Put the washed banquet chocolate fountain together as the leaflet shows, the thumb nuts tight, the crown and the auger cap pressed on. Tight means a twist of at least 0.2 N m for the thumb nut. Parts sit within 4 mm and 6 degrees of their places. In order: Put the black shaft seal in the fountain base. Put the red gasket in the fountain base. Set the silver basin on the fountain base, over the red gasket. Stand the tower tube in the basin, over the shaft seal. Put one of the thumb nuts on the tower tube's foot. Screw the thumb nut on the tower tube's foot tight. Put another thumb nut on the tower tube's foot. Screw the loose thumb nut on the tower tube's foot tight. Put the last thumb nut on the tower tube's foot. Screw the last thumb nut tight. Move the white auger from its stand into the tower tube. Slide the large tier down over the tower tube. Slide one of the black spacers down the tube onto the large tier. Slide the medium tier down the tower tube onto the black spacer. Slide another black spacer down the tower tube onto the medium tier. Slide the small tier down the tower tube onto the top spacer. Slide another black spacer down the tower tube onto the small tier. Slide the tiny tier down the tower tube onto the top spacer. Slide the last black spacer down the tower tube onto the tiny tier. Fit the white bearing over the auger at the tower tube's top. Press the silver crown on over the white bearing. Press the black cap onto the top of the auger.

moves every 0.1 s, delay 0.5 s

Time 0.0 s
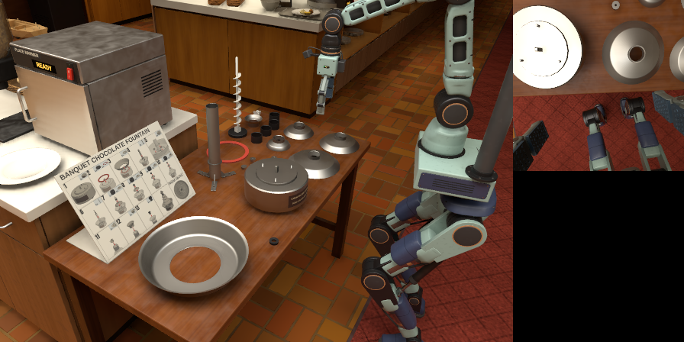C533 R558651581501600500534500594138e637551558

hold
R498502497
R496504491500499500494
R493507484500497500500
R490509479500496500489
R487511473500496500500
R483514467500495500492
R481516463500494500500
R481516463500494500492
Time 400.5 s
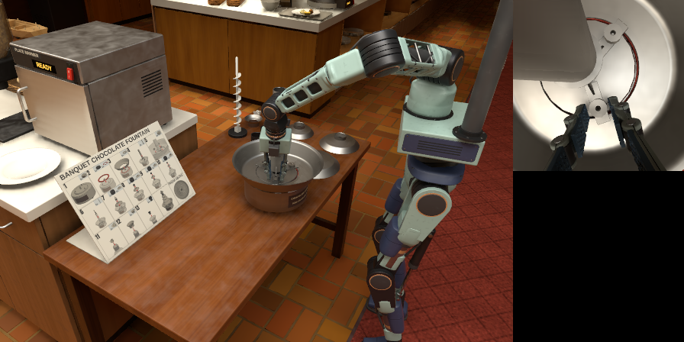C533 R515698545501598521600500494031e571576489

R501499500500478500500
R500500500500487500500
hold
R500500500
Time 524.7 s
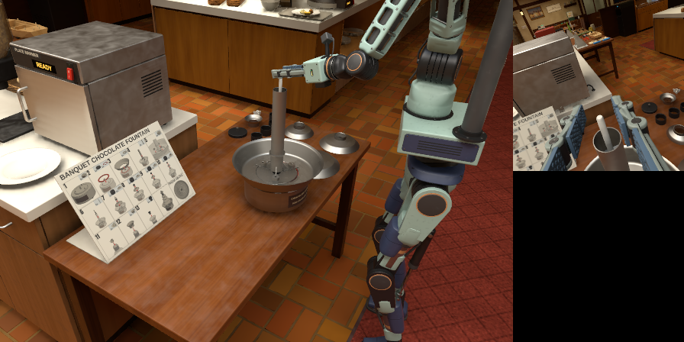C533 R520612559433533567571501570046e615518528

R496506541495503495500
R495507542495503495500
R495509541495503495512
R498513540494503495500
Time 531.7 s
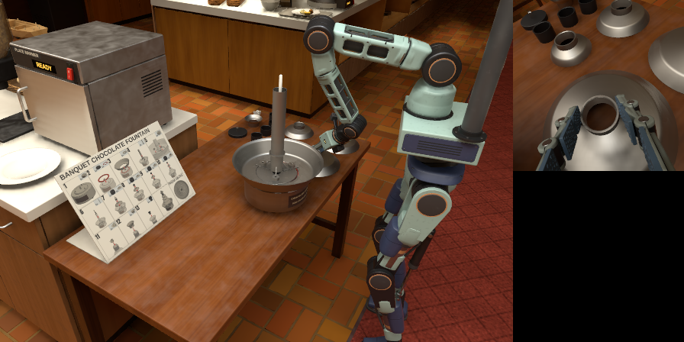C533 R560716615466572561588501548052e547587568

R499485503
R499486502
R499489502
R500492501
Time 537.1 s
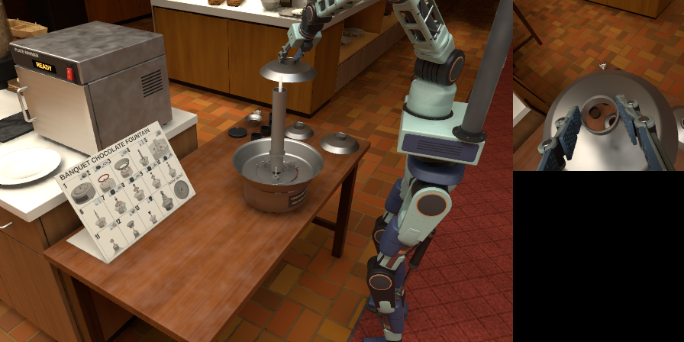C533 R529623631477571566595501532052e581540511

R496480485
R496481483
R496482480
R496482477
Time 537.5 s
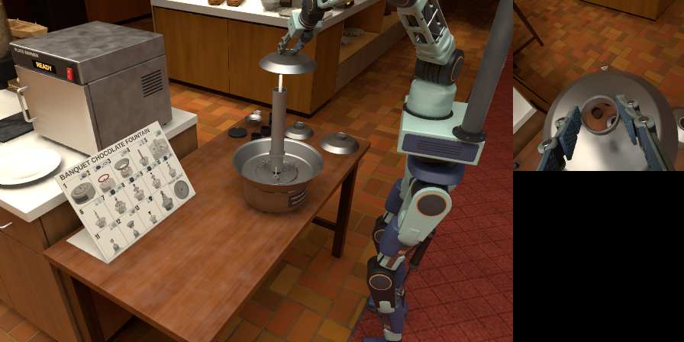C533 R529614628477571566595501532052e584542506

R497482477
R497484477
R497487476
R496489476500499500500
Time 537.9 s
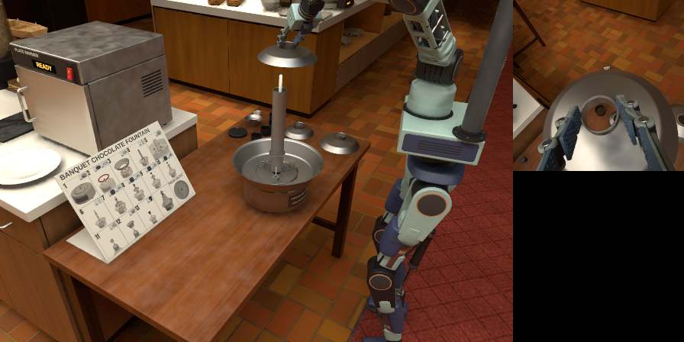C533 R527606620477571566595501532052e587545498

R496490474500498500500
R496492473500498500500
R496495473501497500500
R496496472501497500500
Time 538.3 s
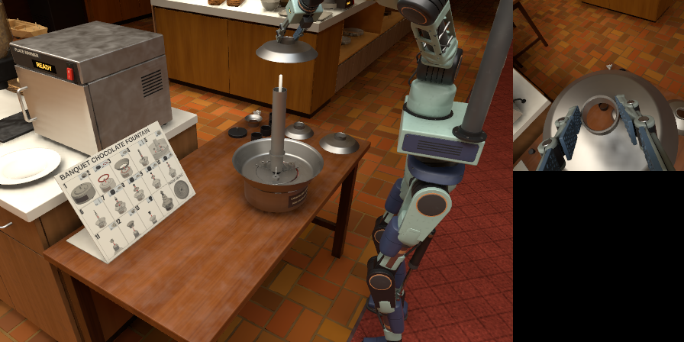C533 R525600610477571566595501532052e591549490

R497497472500497500500
R497499471500497500500
R497499471500497500500e514509488
R497499471500497500500
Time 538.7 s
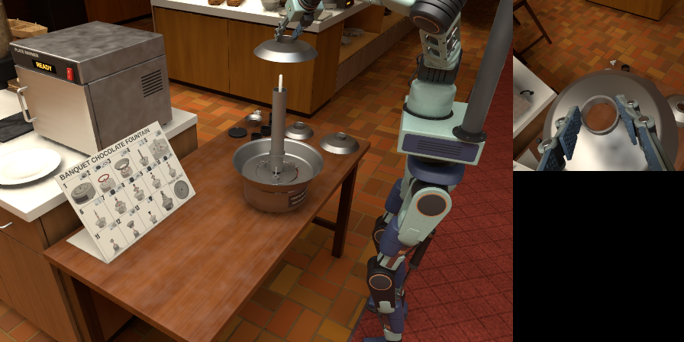C533 R523597598474571566594501535052e597552484

R497499471500496500500
R497500472500496500500
R497501473500497500500
R496501475500497500500e509509492
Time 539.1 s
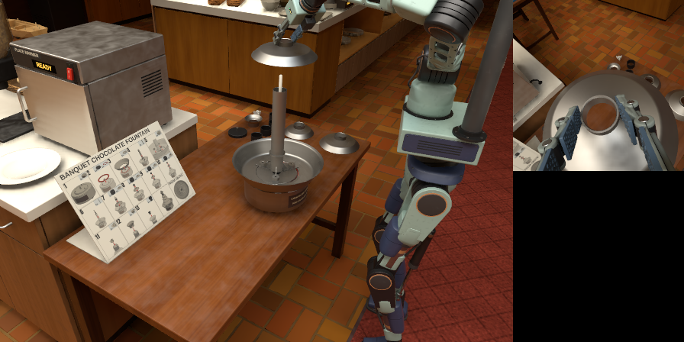C533 R522596585472571565592501539052e604556478

R497502476
R497503478500498500500
R498504482500498500500
R498504485
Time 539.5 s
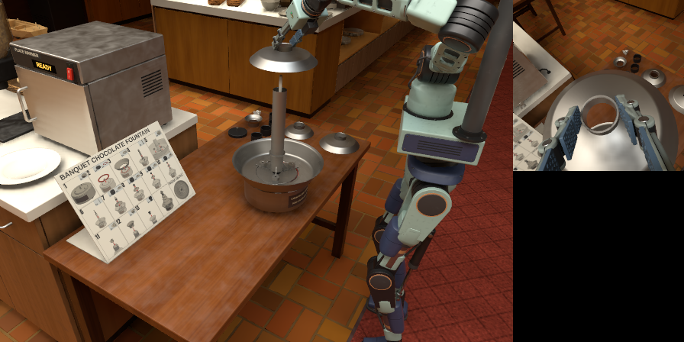C533 R520596573468571563590501544052e611559474

R499504489
R499503492
R499502495
R499501497499499500500
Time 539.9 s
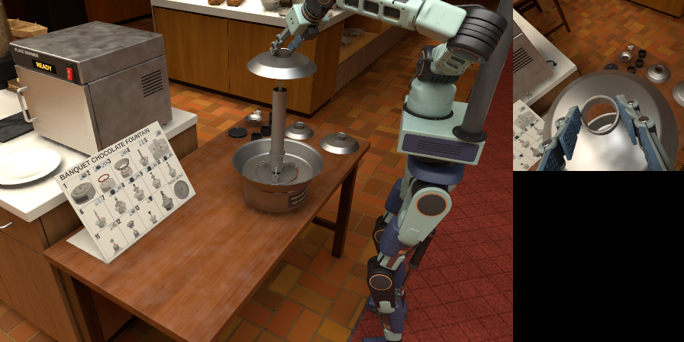C533 R519598564466571562588501547052e614563470

R499501498
R500500499500500500500
hold
hold
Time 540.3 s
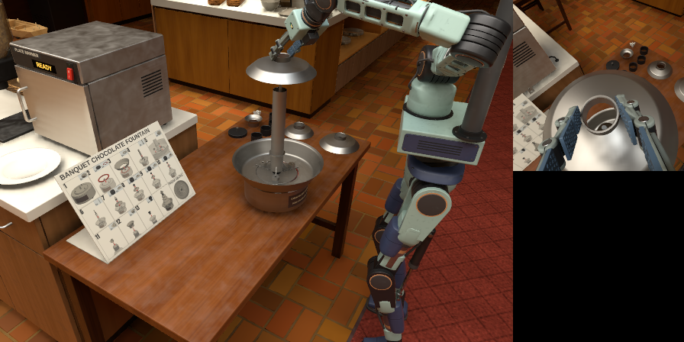C533 R518600560466571562588501547052e615565469

hold
R501501500
R501504500
R501507500
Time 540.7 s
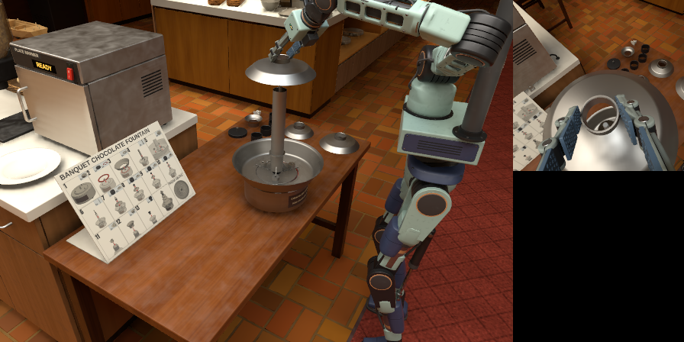C533 R518600559466571561588501548052e615564469

R500510501
R500513500
R500515500
R500516500
R501516500
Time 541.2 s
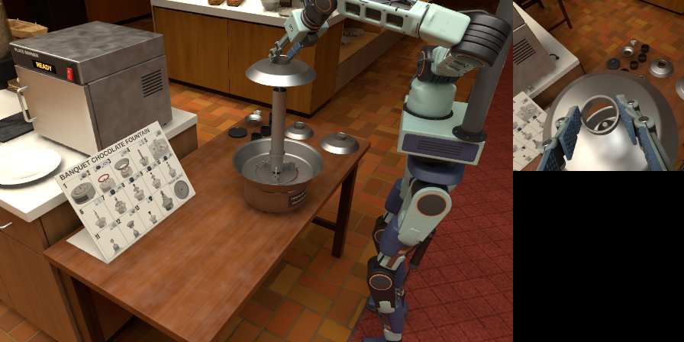C533 R518602559466571561588501548052e616565469

R501516500e498509497
R501516500
R500514500
R500511499
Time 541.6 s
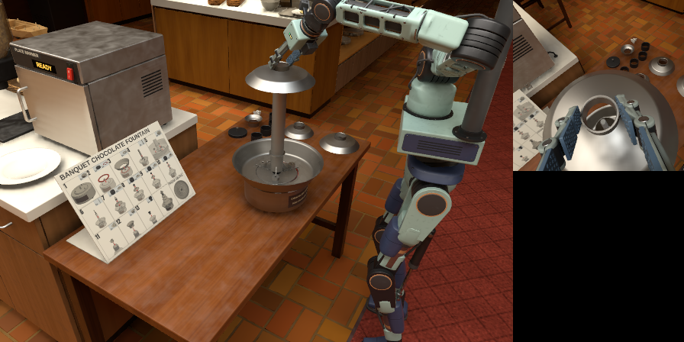C533 R518608560466571561588501548052e615567468

R501508500
R501505500
R500502500
hold
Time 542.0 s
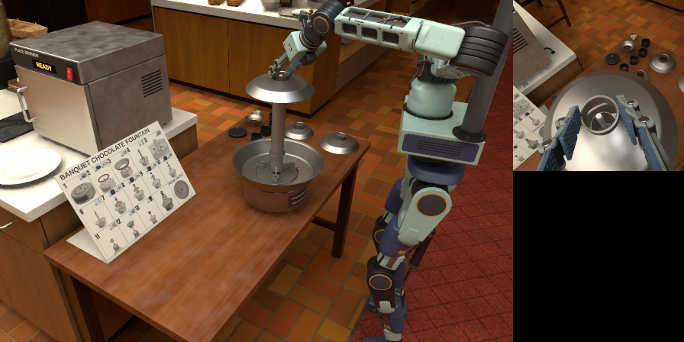C533 R518616560466571561588501548052e615570467

hold
hold
hold
R501500499
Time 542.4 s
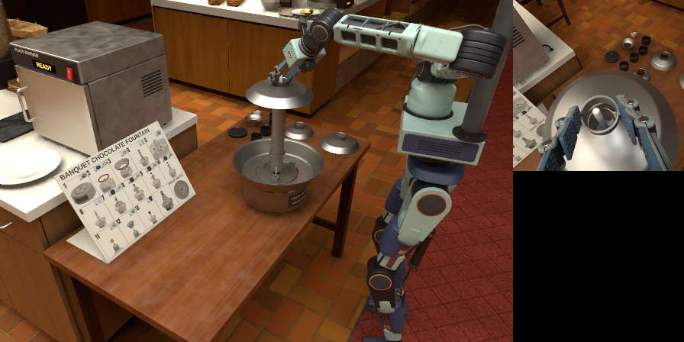C533 R518619560466571561588501548052e615571467

R501500498
R500501498
R500501498
hold
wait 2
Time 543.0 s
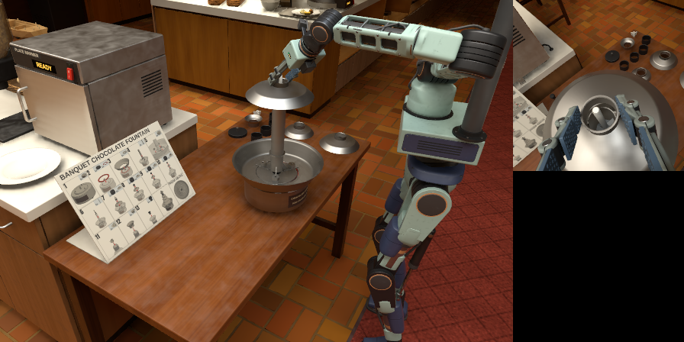C533 R518619560466571561588501548052e615571466

R500500500
R500502500
R501503500
R501503500
R500503499
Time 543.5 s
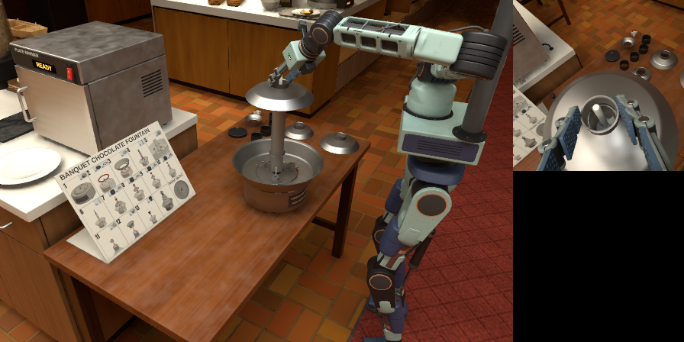C533 R518620559466571561588501548052e615571466

R500504499
R500504500
R501503500
R501503500
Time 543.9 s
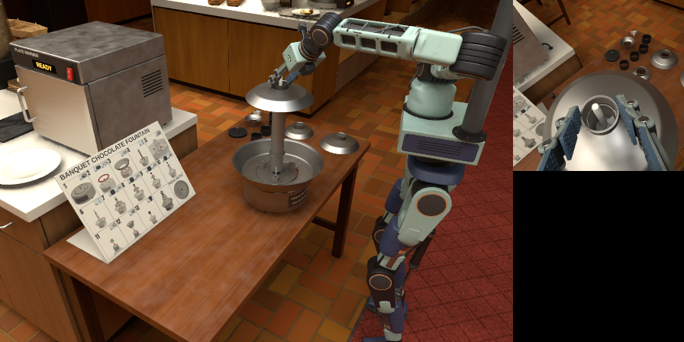C533 R518621559466571561588501548052e615572466

R500503500
R500503500
R500504500
R501504500
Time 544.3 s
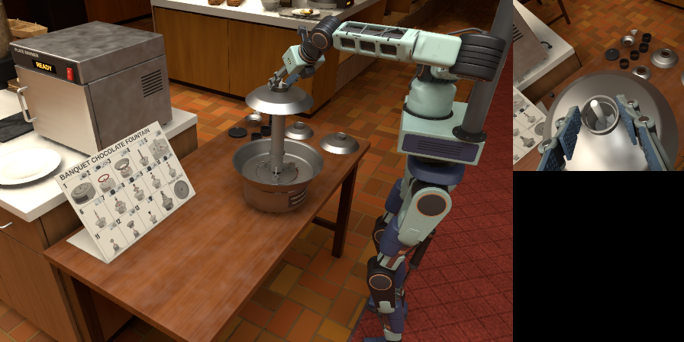C533 R518623559466571561588501548052e615572466

R501503500
R501503499
R500503499
R500502500
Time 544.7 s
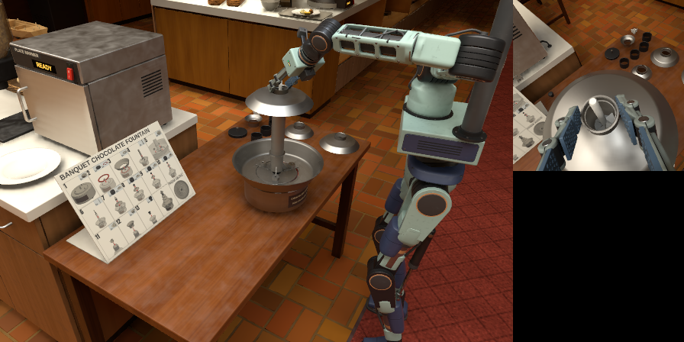C533 R518625559466571561588501548052e614573466

hold
hold
hold
R500500499
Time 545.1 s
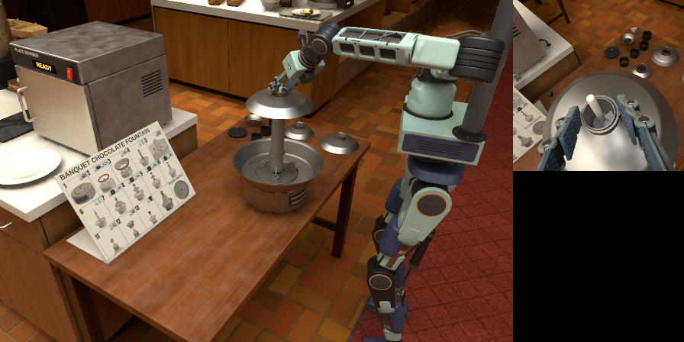C533 R518627559466571561588501548052e614573466

R500503499
R500505500
R501505500
R501504500
R500504499
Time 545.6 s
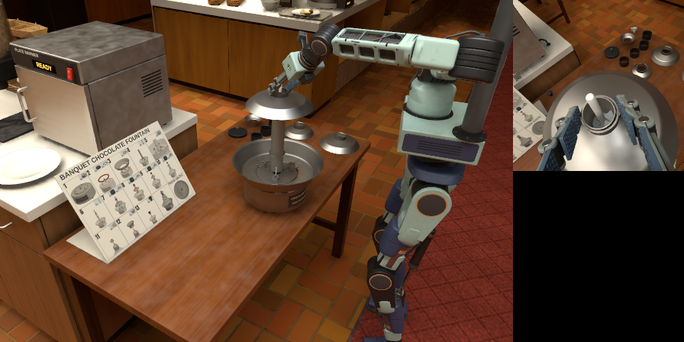C533 R518628559466571561588501548052e614574466

R500505500
R500505500
R501505500
R500505500
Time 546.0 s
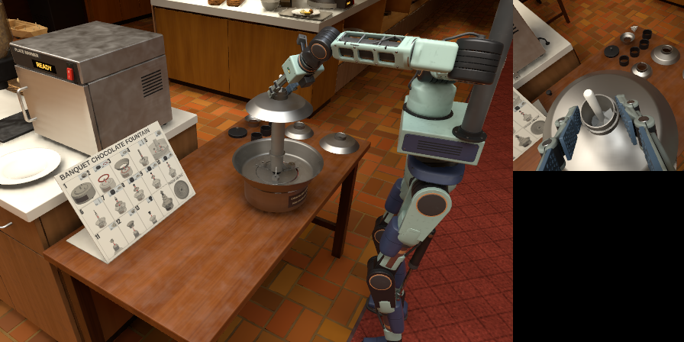C533 R518630559466571561588501548052e614574465

R500505500
R501504499
R501504499
R500505500
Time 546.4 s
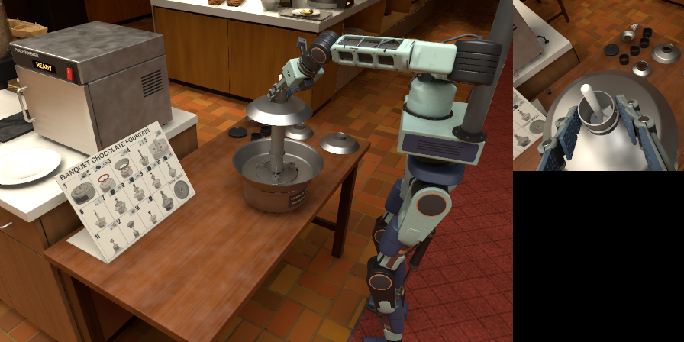C533 R518633559466571561588501548052e614575465

R500505500
R501504500
R501504500
R500505500
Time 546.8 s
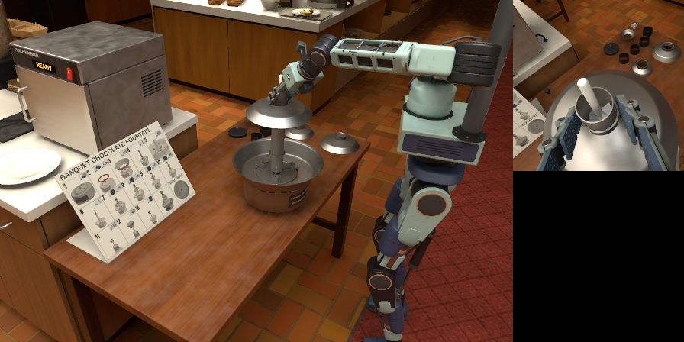C533 R518635559466571561588501548052e613576465

R500505500e498507498
R500505499
R501505500
R501505500
